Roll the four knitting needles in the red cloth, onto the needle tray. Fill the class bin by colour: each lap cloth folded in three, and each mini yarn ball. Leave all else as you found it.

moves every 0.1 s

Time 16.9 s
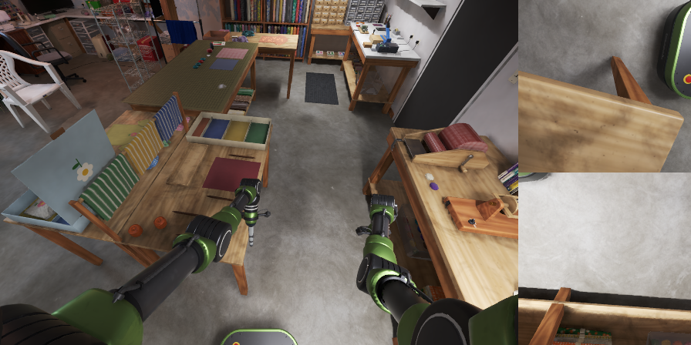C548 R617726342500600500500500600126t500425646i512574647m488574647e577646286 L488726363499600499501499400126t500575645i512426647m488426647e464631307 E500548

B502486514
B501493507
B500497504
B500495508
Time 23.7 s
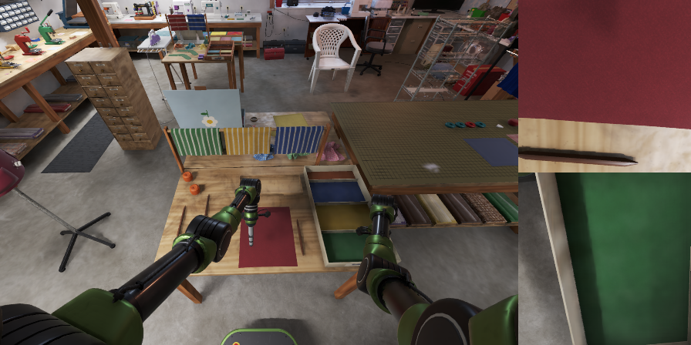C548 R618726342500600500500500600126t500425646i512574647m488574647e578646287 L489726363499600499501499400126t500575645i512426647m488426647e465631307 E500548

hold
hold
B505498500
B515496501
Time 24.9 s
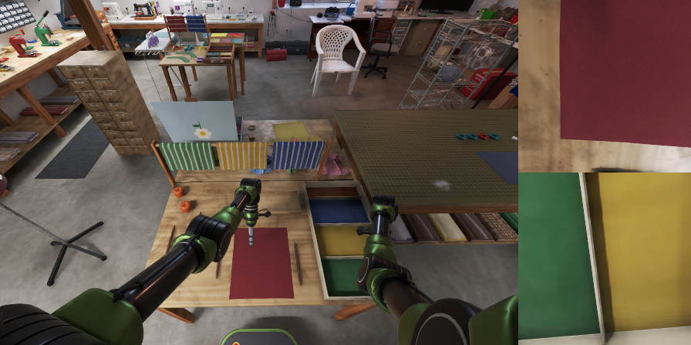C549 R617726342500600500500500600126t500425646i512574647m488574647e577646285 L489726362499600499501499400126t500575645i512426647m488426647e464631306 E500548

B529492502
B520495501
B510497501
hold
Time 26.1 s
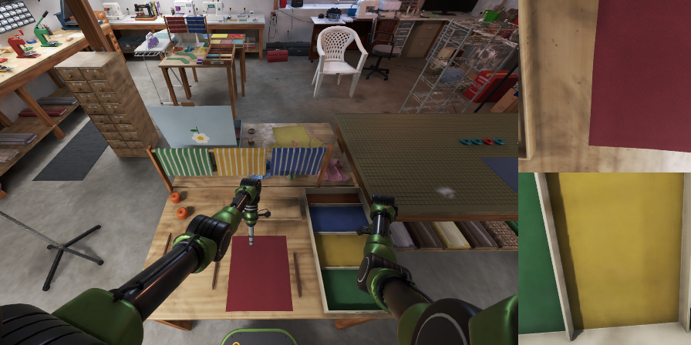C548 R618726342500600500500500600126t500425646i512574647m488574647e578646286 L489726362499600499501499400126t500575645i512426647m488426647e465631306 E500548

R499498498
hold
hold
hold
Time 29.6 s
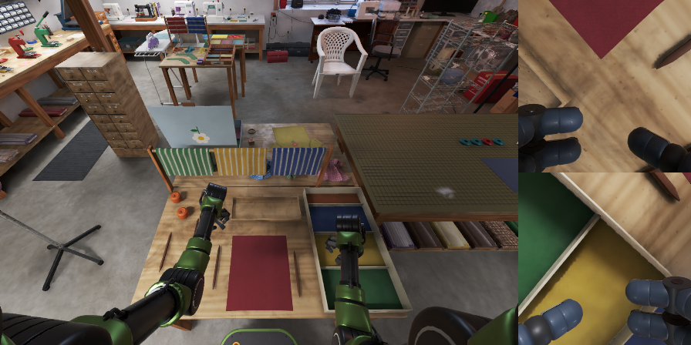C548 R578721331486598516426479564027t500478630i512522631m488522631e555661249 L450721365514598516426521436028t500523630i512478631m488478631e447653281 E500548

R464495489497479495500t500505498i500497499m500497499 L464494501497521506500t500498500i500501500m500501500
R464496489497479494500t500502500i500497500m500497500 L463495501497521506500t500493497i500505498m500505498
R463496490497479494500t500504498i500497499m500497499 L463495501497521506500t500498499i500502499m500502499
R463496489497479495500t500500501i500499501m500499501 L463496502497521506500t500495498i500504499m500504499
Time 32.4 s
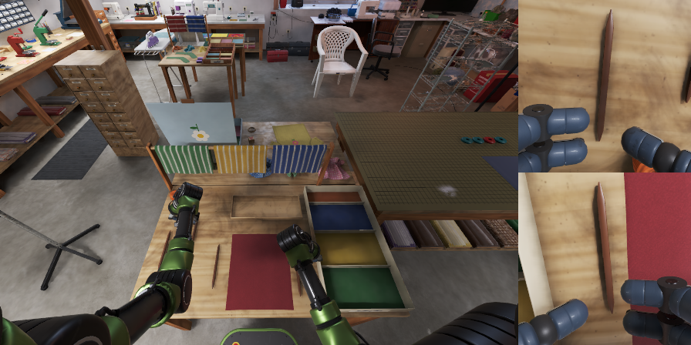C548 R543718321500600500400500500022t500480630i512519631m488519631e555660240 L414718367500600500400500499021t500520629i512482630m488482630e440652281 E500548

R501531500e500527501 L500531499e500526501
R500529499e500527501 L501529499e500526501
R500526499e500527501 L501525499e500526501
R500524499e500527500 L501523499e500526501
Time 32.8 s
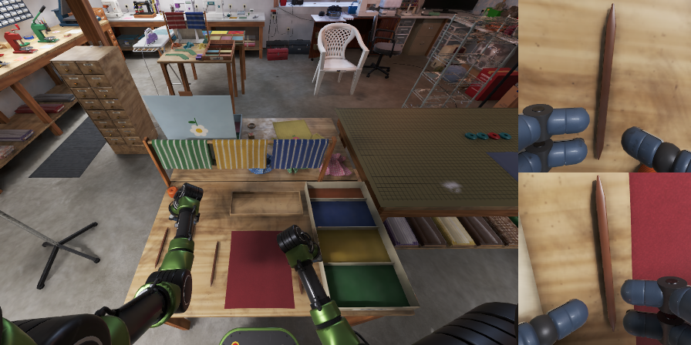C548 R543719321500600500400500500022t500480630i512519631m488519631e555660240 L414719366500600500400500499021t500520629i512482630m488482630e440652281 E500548

R500518499e500526501 L500518499e500526500
R500510499
R500504499
hold
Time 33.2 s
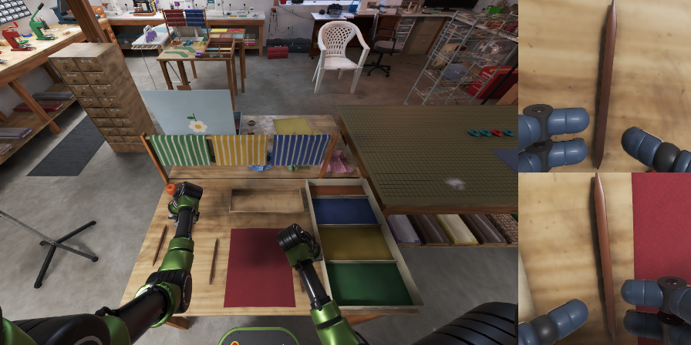C548 R543717321500600500400500500022t500480630i512519631m488519631e555661240 L414717366500600501400500499021t500520629i512482630m488482630e440653280 E500548

hold
hold
R500501499 L500501499
R500506500 L500505500
R500512500 L501512500
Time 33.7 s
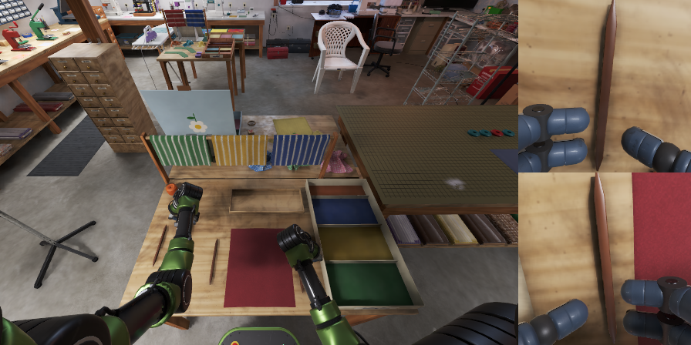C548 R543718322500600500400500500022t500480630i512519631m488519631e554661240 L414718367500600500400500499021t500520629i512482630m488482630e440653281 E500548

R500521501 L501520501
R499527501 L501527502
R499528502501499501500 L500528502
R500526502 L500527502
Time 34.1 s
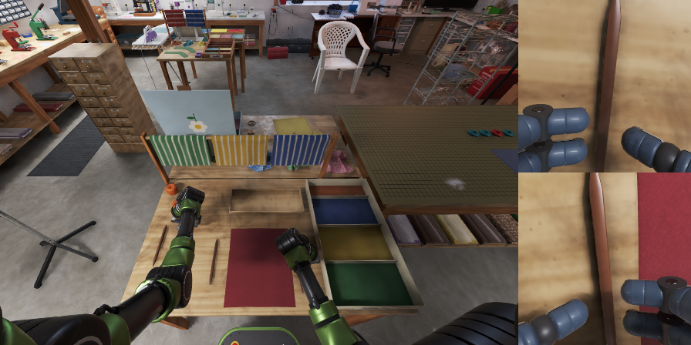C548 R542727322500600500400500499022t500480630i512519631m488519631e554661241 L414727368500600500400500499021t500520629i512482630m488482630e440652283 E500548

R500521501 L500522501
R500517500 L500517500
R499514499 L500514499
R499513499 L501513498
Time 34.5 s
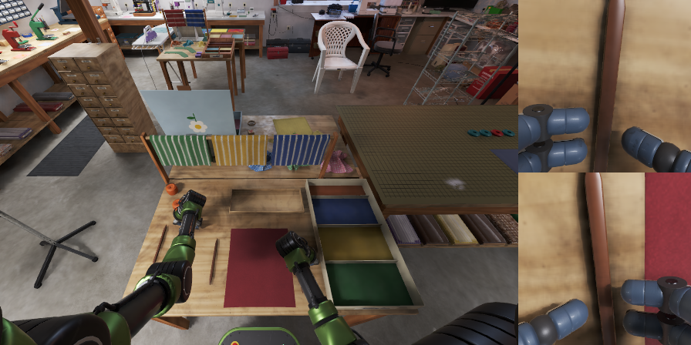C548 R542733323500600500400500499022t500480630i512519631m488519631e554661242 L414733368500600500400500499021t500520629i512482630m488482630e439650286 E500548

R500512499 L501511498
R500509499 L501508499
L500504500
R500502499
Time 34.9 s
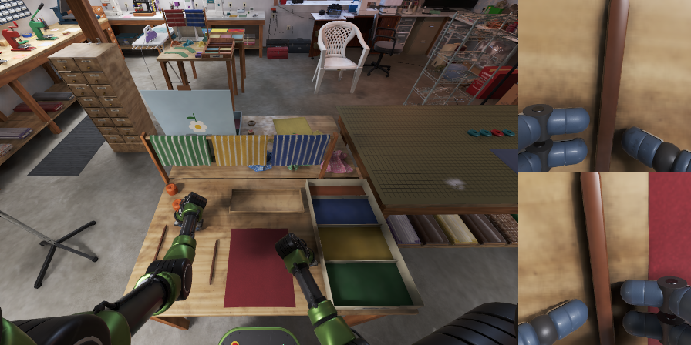C548 R542736323500600500400500499022t500480630i512519631m488519631e554661243 L414736368500600500400500499021t500520629i512482630m488482630e439650287 E500548

L500500499
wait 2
R500501499 L500501499
R500503499 L500502499
hold
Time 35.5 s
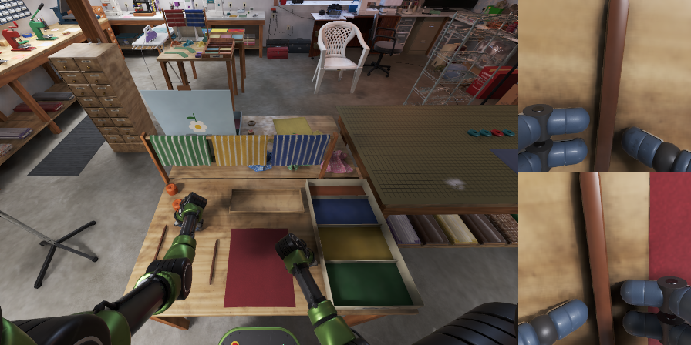C548 R542736323499600500400500499022t500480630i512519631m488519631e554661243 L414737368500600501400500499021t500520629i512482630m488482630e439650287 E500548

hold
hold
hold
Rt500504500i500495500m500495500 Lt500496500i500504500m500504500
Rt500505500 Lt500495500i500505500m500505500
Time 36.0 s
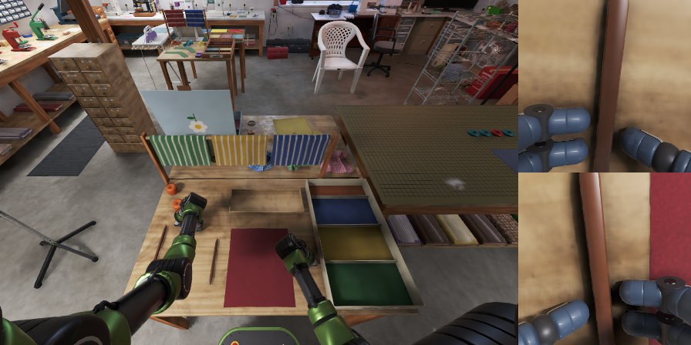C548 R542737323500600500400500499018t500482629i512517631m488517631e554661243 L414737368500600501400500499018t500518629i512483630m488483630e439649287 E500548

Rt500505500i500494499m500494499
Rt500505500i500494499m500494499 Lt500496500i500505500m500505500
Rt500505501i500495500m500495500 Lt500496500i500505500m500505500
Rt500500501i500495500m500495500 Lt500496500i500505500m500505500
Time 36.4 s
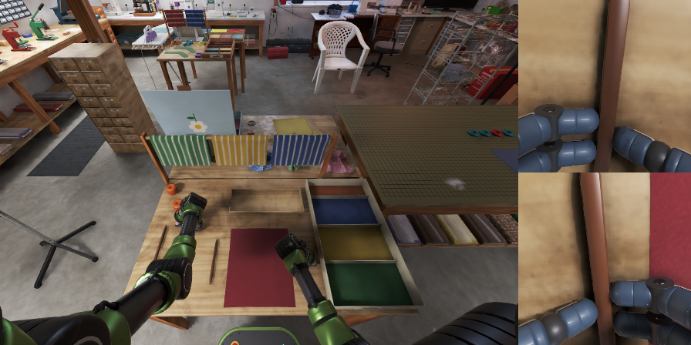C548 R542737323500600500400500499008t500487630i512512631m488512631e554661243 L414737368500600501400500499009t500514629i512488631m488488631e439649287 E500548

Rt500501499i500499499m500499499 Lt500499500i500500499m500500499
Rt500503497i500498498m500498498 Lt500498498i500501498m500501498
Ri500499498m500499498 Lt500497498i500502498
Rt500505498i500497499m500497499 Lm500503499
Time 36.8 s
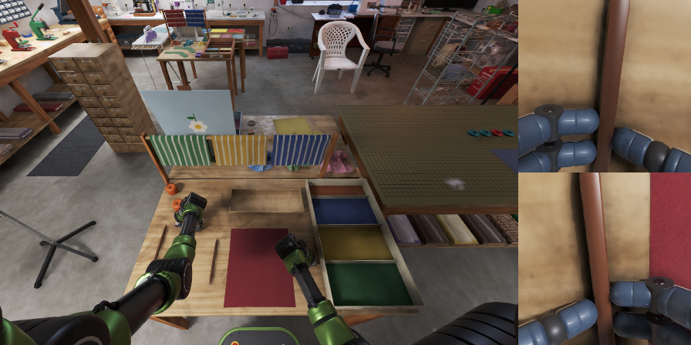C548 R542737322500600500400500499008t500487629i512512630m488512630e554661243 L414737368500600500400500499008t500513629i512488630m488488630e439649287 E500548

Rt500504499i500497499m500497499
hold
hold
R500498499 L500498499
R500496499 L501496499
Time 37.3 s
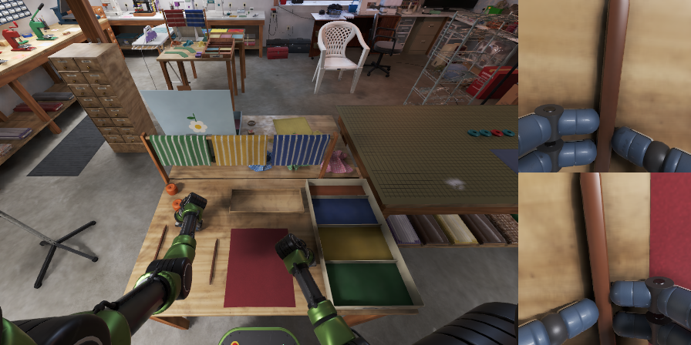C548 R542737322500600500400500499008t500487629i512512631m488512631e554661243 L414737368500600500400500499008t500513629i512488630m488488630e439649287 E500548

R500493499 L501493499
R501491499 L501490499
R501490499 L500488499
R500489499 L500487499
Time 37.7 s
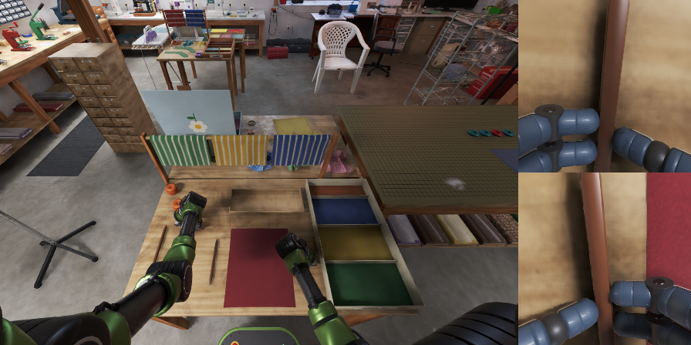C548 R542734322499600500400499499008t500487629i512512631m488512631e554661242 L414734368500600500400500499008t500513629i512488630m488488630e439650286 E500548

R500488499 L500487500
R500488499 L500488499
R500488500 L500489499
R501489499 L500489499
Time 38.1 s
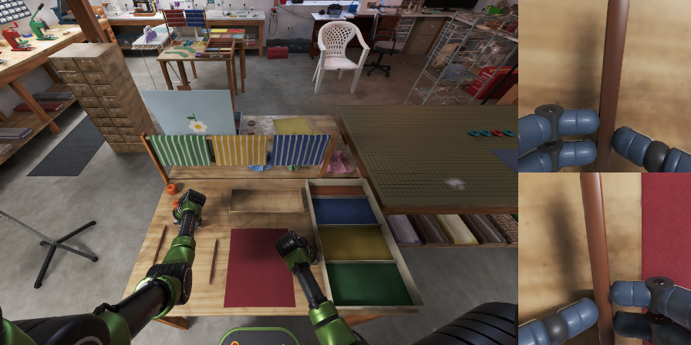C548 R542730322499600500400499499008t500487629i512512631m488512631e554661241 L414730368500600501400500499008t500513629i512488630m488488630e440651285 E500548

R501490499 L500490499
R501492499 L500492499
L500495499
hold
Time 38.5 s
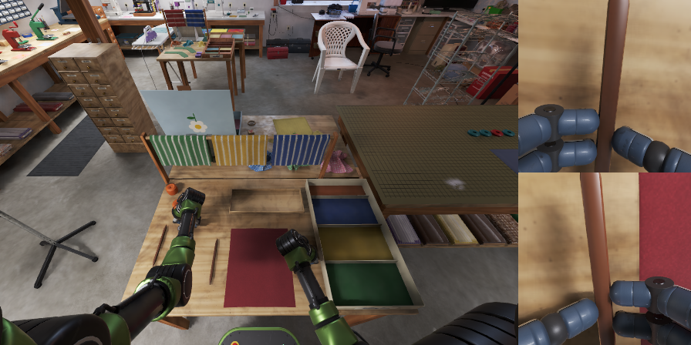C548 R542728322499600500400499499008t500487629i512512631m488512631e554661241 L414728368500600500400500499008t500513629i512488630m488488630e440651284 E500548

hold
hold
R497499502500497500500
R493498504500493500500
R487497508500487500500
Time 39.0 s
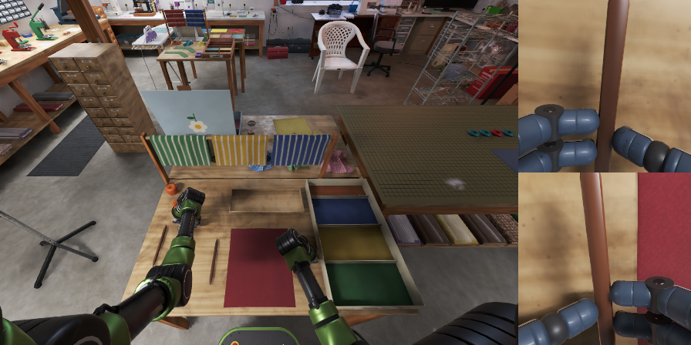C548 R541727323500600500400500496008t500487629i512512631m488512631e554661242 L414728368500600500400500499008t500513629i512488630m488488630e440651284 E500548

R483496511500482500500
R481496513500479500500
R480496513501478500500
R480496513501478500500
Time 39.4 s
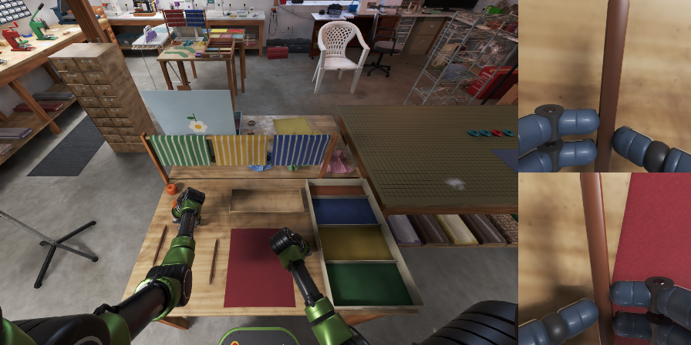C548 R535726327500600500403500474008t500487629i512512631m488512631e553661244 L414728368500600500400500499008t500513629i512488630m488488630e440651284 E500548

R479495513501478500500
R479495514500479500500
R479496514500478500500
R480497513500478500500
